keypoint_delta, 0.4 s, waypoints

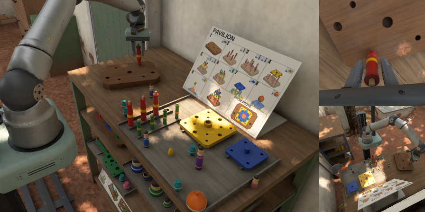R -100 575 1232, 0 100 1, -100 0 2, 33. Base. Camera 1533, 0 59 81, 100 0 0

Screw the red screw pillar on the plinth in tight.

R500500500498499515502499483 B500500500
